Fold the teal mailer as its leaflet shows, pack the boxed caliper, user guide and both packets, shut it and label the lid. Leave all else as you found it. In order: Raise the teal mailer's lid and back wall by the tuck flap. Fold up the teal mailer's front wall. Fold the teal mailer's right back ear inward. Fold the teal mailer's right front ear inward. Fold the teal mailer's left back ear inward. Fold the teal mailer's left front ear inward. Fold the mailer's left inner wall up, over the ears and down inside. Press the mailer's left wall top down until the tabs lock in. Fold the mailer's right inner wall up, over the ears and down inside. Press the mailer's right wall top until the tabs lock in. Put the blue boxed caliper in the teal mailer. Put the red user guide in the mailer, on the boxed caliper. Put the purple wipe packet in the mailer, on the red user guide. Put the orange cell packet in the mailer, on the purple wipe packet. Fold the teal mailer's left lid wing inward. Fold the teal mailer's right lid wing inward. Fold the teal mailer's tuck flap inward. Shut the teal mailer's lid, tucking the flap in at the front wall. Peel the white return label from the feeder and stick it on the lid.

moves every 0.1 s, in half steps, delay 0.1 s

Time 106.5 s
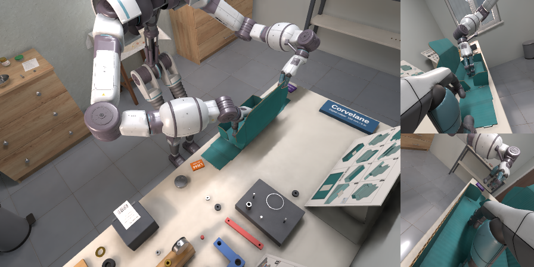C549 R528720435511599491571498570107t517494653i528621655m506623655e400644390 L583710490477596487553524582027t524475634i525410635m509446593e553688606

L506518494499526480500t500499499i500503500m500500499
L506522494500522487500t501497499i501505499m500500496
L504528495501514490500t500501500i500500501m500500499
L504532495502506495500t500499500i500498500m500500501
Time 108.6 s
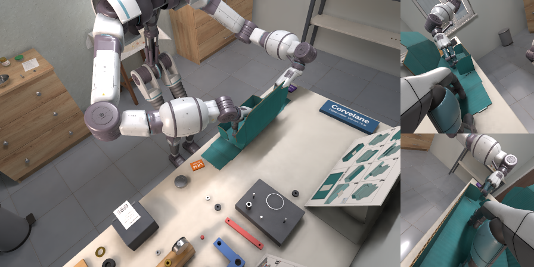C549 R528720435511599491571498570108t517494653i527621655m506623655e400644391 L582725487491599490571513569024t525473634i525412635m509446593e553689601

L496486493t499497499
L495478491t500495498
L493474488t500494497
L490472485t500493497
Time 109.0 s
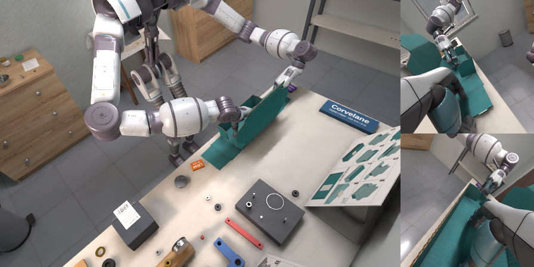C549 R528720435511599491571498570108t517494653i527621655m506623655e399644390 L581722487491599490571513569027t524476635i525412635m509446593e554689601

L486472483t500492497
L483472477t500492497
L481474474t501492497
L478480471t501492498
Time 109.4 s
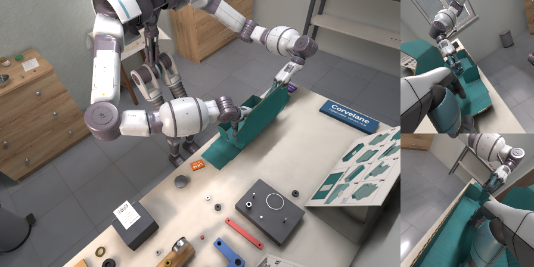C549 R528720435511599491571498570108t517494653i527621655m506623655e399644391 L579714485491599490571513570025t524474633i525412635m509446593e555687600

L476484472t500493498
L478490471
L482494475
L502502495t500503502
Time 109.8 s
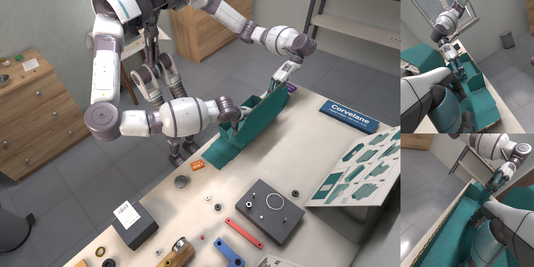C549 R528720435511599491571498570107t517494653i527621655m506623655e400644390 L574710480491599490571513569018t524467631i525412635m509446593e556688596

L523514517t500505503
L534524529
L535530531497500504500
L533534528494500506500t500501500
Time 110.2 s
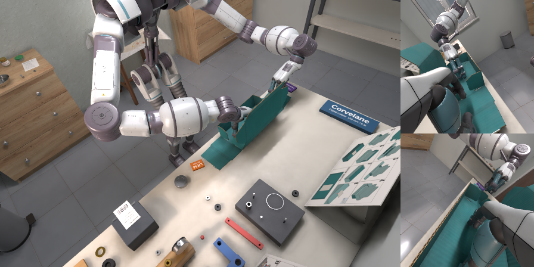C549 R528720434511599491571498570107t517494653i528621655m506623655e400644390 L577711482490599490571514569021t524470633i525412635m509446593e555687598

L531538524493500508500
L525544516493500508500
L518544508493500508500
L510532501
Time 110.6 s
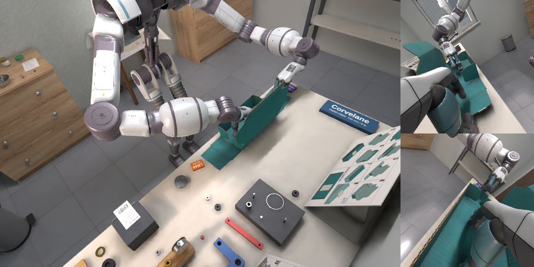C549 R528720435511599491571498570107t517494653i528621655m506623655e400644390 L582719488485598485570521568022t524471633i525412635m509446593e553689602

hold
hold
hold
L497510495499498503500
